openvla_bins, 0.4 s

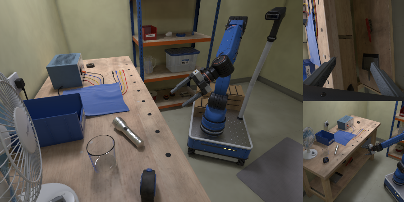R 149 -15 883, -77 58 26, 64 69 35, 95. Camera 1324, -1 -85 -53

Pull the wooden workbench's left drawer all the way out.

124 190 90 128 90 163 175
